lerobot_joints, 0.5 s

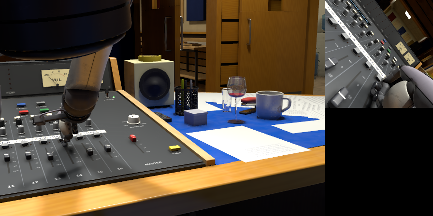R joints 102 -18 26 62 -20 8 -11, 589 205 827, 20 20 -96, 68 68 28, 0, tips 18 37 67, 15 40 104, 5 36 62, -9 34 55. Torso joints 755. Camera -170 -332 1092, 92 35 -20, 35 -94 -1
{"j1.pos": 102.0, "j2.pos": -18.4, "j3.pos": 26.4, "j4.pos": 61.5, "j5.pos": -20.1, "j6.pos": 8.1, "j7.pos": -10.7, "grip.pos": 0, "thumb_x.pos": 17.6, "thumb_y.pos": 37.2, "thumb_z.pos": 67.5, "index_x.pos": 14.5, "index_y.pos": 39.8, "index_z.pos": 104.2, "middle_x.pos": 4.7, "middle_y.pos": 36.4, "middle_z.pos": 62.4, "ring_x.pos": -8.7, "ring_y.pos": 33.9, "ring_z.pos": 55.4, "t1.pos": 755.0}

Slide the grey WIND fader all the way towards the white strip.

{"j1.pos": 119.7, "j2.pos": -13.4, "j3.pos": 28.1, "j4.pos": 83.8, "j5.pos": -17.2, "j6.pos": 13.3, "j7.pos": -9.4, "grip.pos": 0, "thumb_x.pos": 18.1, "thumb_y.pos": 37.5, "thumb_z.pos": 67.9, "index_x.pos": 14.0, "index_y.pos": 39.9, "index_z.pos": 104.4, "middle_x.pos": 4.8, "middle_y.pos": 36.3, "middle_z.pos": 63.0, "ring_x.pos": -8.7, "ring_y.pos": 33.9, "ring_z.pos": 55.3, "t1.pos": 755.0}
